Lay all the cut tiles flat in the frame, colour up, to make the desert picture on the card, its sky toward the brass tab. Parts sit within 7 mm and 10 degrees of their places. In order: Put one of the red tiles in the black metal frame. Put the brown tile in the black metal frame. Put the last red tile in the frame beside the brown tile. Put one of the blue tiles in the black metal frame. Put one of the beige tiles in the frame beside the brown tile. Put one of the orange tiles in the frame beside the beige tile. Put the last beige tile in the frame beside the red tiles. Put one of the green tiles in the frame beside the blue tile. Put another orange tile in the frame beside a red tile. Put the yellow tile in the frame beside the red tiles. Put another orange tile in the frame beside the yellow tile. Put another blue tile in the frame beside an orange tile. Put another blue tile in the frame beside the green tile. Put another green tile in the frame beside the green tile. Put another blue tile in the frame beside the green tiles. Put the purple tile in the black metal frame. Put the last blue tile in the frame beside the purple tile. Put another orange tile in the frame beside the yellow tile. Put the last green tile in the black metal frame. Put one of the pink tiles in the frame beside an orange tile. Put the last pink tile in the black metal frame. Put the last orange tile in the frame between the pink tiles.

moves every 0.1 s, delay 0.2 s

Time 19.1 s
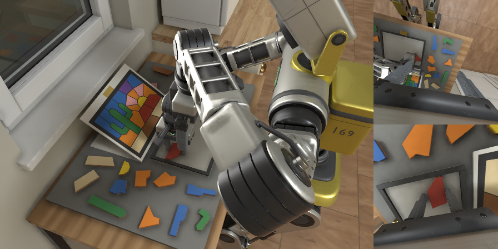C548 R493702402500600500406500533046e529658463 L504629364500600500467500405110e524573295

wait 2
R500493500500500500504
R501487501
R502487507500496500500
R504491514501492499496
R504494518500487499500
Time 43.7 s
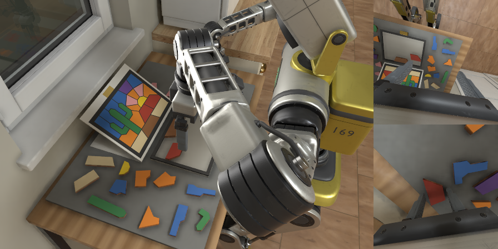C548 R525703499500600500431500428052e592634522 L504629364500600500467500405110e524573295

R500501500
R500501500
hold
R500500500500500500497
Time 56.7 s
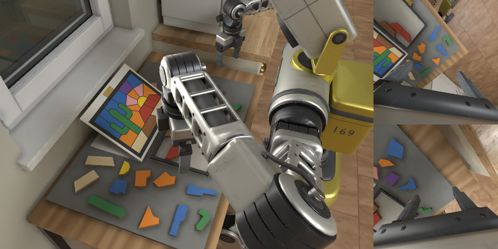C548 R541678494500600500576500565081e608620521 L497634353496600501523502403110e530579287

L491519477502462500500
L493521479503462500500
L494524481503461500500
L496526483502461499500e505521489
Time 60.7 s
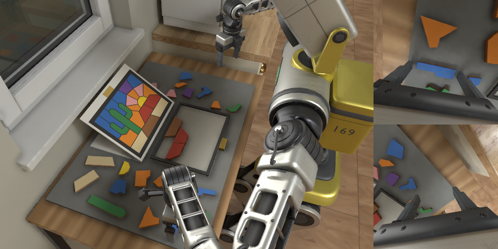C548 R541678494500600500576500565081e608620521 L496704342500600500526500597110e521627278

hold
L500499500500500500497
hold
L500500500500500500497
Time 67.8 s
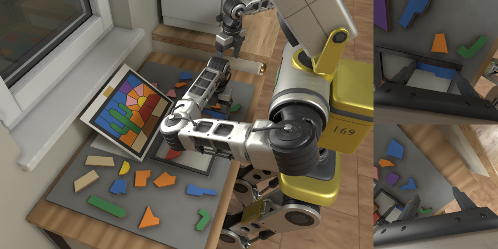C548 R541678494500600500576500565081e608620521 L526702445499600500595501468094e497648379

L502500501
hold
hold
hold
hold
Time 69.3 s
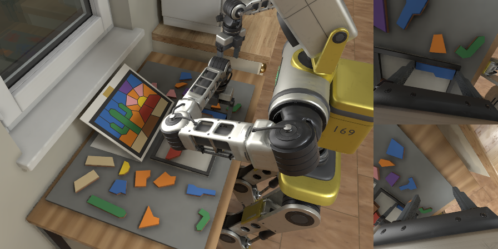C548 R541678494500600500576500565081e608620521 L527702445500600500594500467101e497649380

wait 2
L500493500
L498487497
L492485485
L485486472500501500497
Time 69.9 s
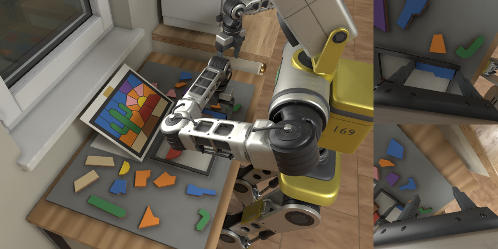C548 R541678494500600500576500565081e608620521 L527702445500600500595500467101e497648380

L480488464500503500500
L477490461500504500497
L476492459499505500497
L475494458499505500497
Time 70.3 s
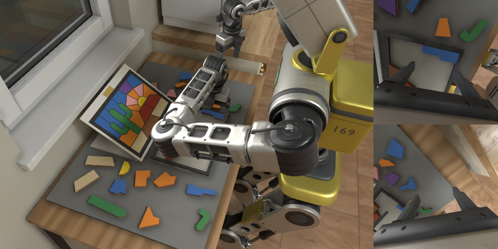C548 R541678494500600500576500565081e608620521 L521695435500600500594500466098e491645370

L475496459500505499497
L474496460500506500497
L473496461499506500497
L472496462499506500497
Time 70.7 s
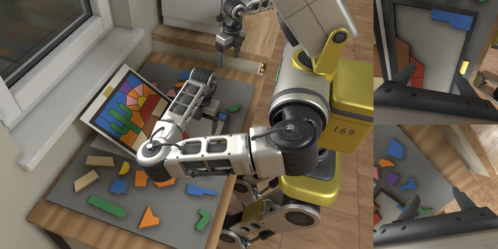C548 R541678494500600500576500565081e608620521 L511692417500600501591500459092e485643350

L470497462499506500497
L469498462500507500497
L467498464500507500497
L466498465500506500497
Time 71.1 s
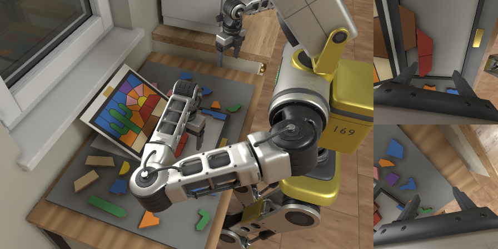C548 R541678494500600500576500565081e608620521 L499690400500600500587500450086e485638329

L465499466499506500497
L464501467499507500497
L461503470500507500497
L459503473500506500497
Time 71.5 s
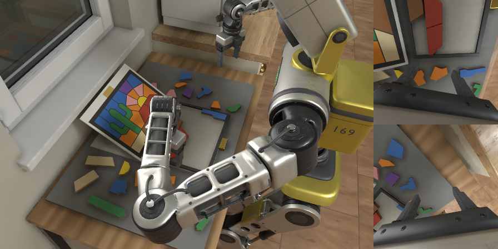C548 R541678494500600500576500565081e608620521 L485689385500600500582500442080e489634313

L456504478500506500497
L455505482500506501497
L454506487500506501497
L453507493500506500497
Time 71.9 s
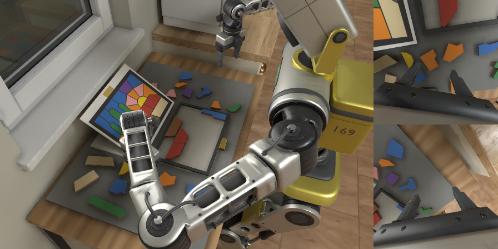C548 R541678494500600500576500565081e608620521 L467691373501600500576500435074e493632305

L453509501499506500497
L455511507499505501497
L458512512500504501497
L461512515500503501497
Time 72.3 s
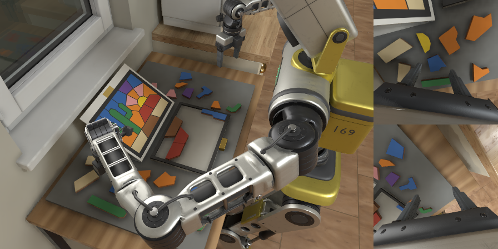C548 R541678494500600500576500565081e608620521 L447694369501600500570499428068e490633311

L470510514500501501497
L479508511500500501497
L487505508500500501497
L492503506500500501497
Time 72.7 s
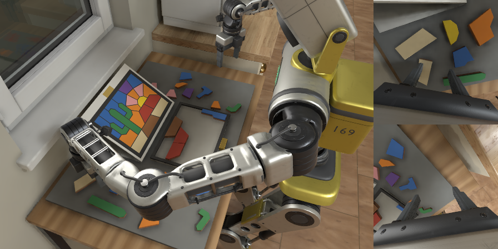C548 R541678494500600500576500565081e608620521 L431699374501600500567499426062e484635327

L496501503500500501497
L498500501500500500497
L500500501500500500497
L500500501500500500497
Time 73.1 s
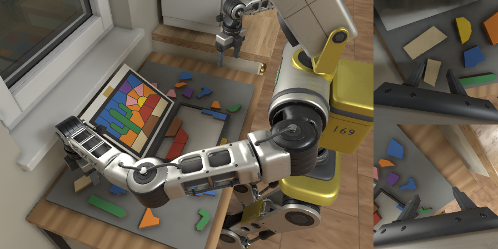C548 R541678494500600500576500565081e608620521 L427700376500600500567500426056e483635332

L500500500500500500497
L500500500500500500497
hold
hold
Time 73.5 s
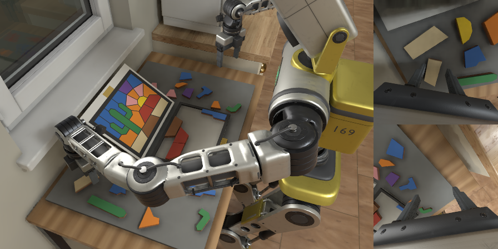C548 R541678494500600500576500565081e608620521 L427700376500600500567500426050e483635333

hold
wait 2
L497503501
L495505501
L496506501
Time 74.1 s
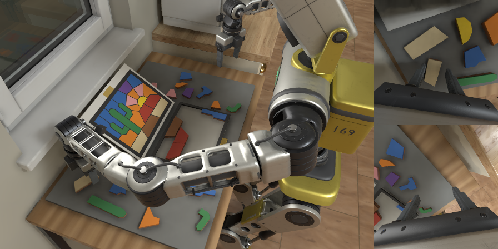C548 R541678494500600500576500565081e608620521 L427700376500600500567500426049e483635333

L498506501
L499505501
L500505500
L500504499
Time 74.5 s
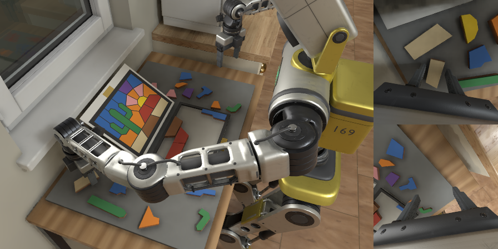C548 R541678494500600500576500565081e608620521 L425703377500600500567500426049e483636336

L500504500
hold
L501501500
hold
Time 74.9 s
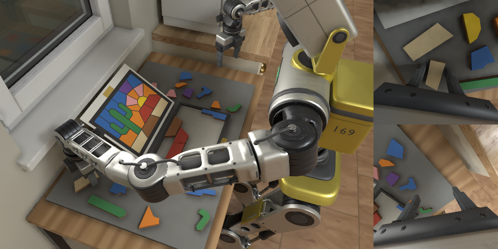C548 R541678494500600500576500565081e608620521 L425705377500600500567500426049e483637336

hold
hold
L499500500500500500497
hold
L500500500500500500497
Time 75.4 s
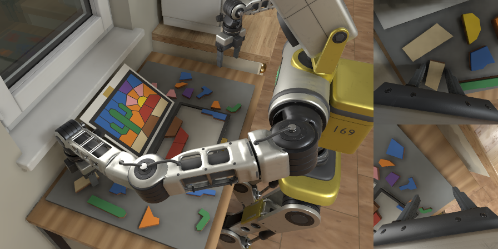C548 R541678494500600500576500565081e608620521 L425705377500600500567500426049e483637336

hold
L500500500500500500497
hold
L500500500500500500497
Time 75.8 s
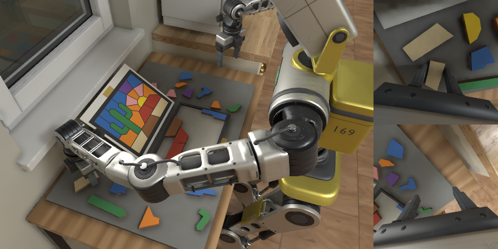C548 R541678494500600500576500565081e608620521 L425705377500600500567500426043e483637336

hold
L500500500500500500497
hold
L500500500500500500497
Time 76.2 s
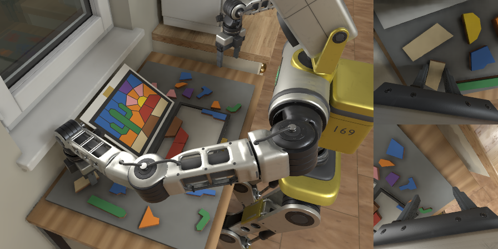C548 R541678494500600500576500565081e608620521 L425705377500600500567500426037e483637336

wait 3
L502495499
L506490498
L515486493
L526485488500499500500
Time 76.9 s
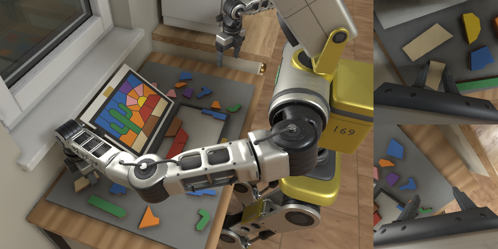C548 R541678494500600500576500565081e608620521 L426704377500600500567500426034e483637335

L534486486500497500500
L539487488500496499500
L543488493500495499500
L545489499500495499500
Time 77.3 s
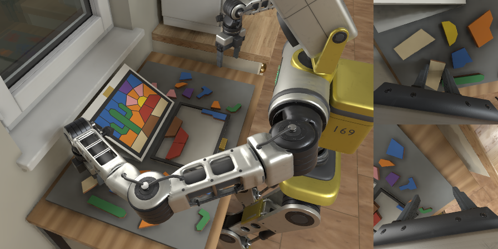C548 R541678494500600500576500565081e608620521 L435698372499600500568500427034e486634321

L545491506500494499500
L544492512500494500500
L542493518500494500500
L540494522500494499500
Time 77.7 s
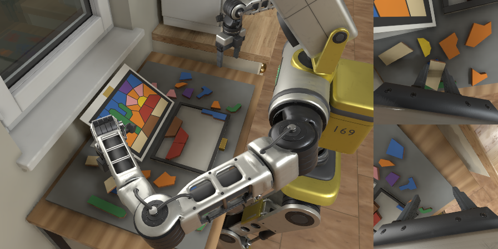C548 R541678494500600500576500565081e608620521 L454693372500600500574500432034e490633310

L538496527500494499500
L536497530500494499500
L533498532500493499500
L530499534500493500500
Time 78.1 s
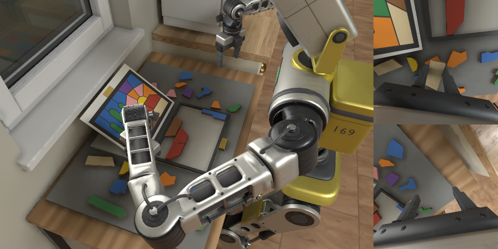C548 R541678494500600500576500565081e608620521 L471690381500600500579500439034e490634311

L528500537500494500500
L526500539500494499500
L523500540500494499500
L521500540500494500500
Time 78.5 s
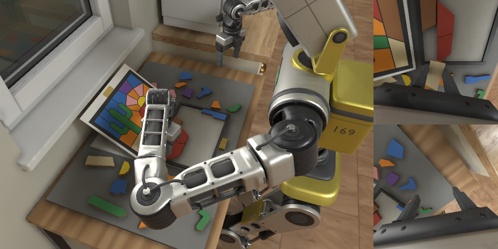C548 R541678494500600500576500565081e608620521 L484690396500600500585500447034e486637324

L520501541500494500500
L518501543501494500500
L516503544501494500500
L514505544500494500500
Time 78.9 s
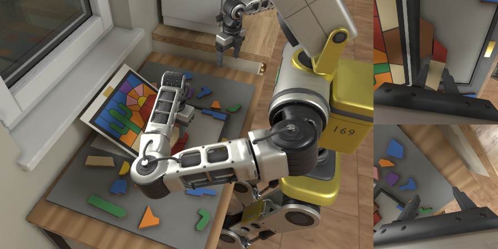C548 R541678494500600500576500565081e608620521 L494690414501600500589499455034e484640342

L511506544500495500500
L508506544501496501500
L504508542501497501500
L501510539500497500500
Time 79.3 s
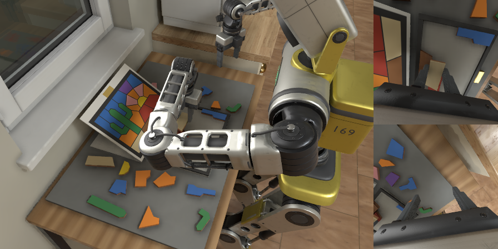C548 R541678494500600500576500565081e608620521 L499692433501600499593499463034e487641362

L499511528
L499511517
L498509508
L499506504
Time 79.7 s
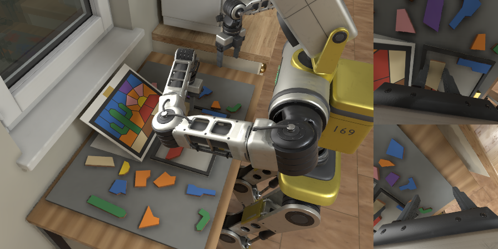C548 R541678494500600500576500565081e608620521 L500696449501600499594499467034e493642377

L499504501
hold
hold
hold
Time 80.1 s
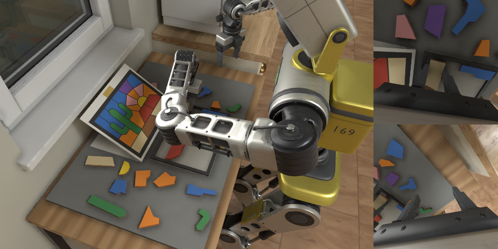C548 R541678494500600500576500565081e608620521 L500699451501600500594499467034e494642379

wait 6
L501501500
L501502500
L501503500
L501504500
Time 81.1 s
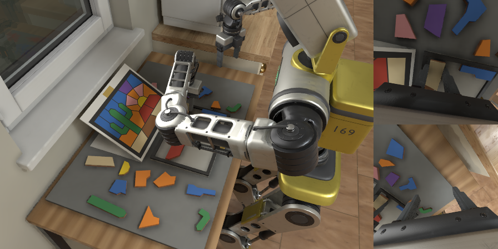C548 R541678494500600500576500565081e608620521 L500700451501600500594499467034e494643379

L501504500
L500503500501500501500
hold
L500501500500500500500
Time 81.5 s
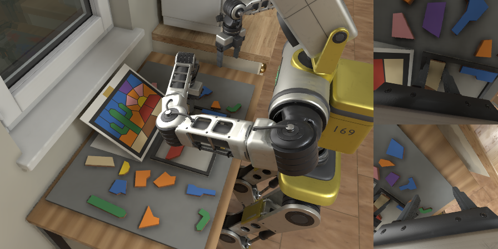C548 R541678494500600500576500565081e608620521 L500701451500600500594500467034e495643379

L500501500
hold
L498500500
L497500501
L496500501
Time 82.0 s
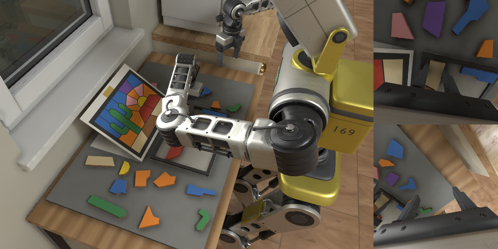C548 R541678494500600500576500565081e608620521 L500702451500600500594500467034e495644379

L497500501
L497499501
L498499501
L499500501
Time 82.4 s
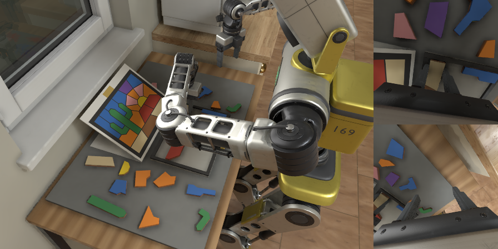C548 R541678494500600500576500565081e608620521 L499702451500600500594500467034e495644379

hold
hold
hold
hold
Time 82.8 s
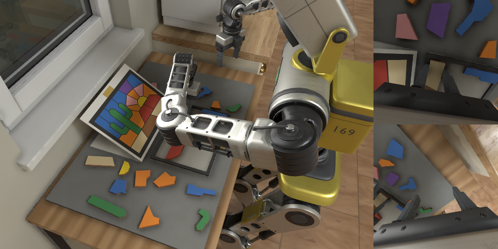C548 R541678494500600500576500565081e608620521 L499702451500600500594500467034e495643379

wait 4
L499500501
hold
hold
L500500500500500500506
hold
hold
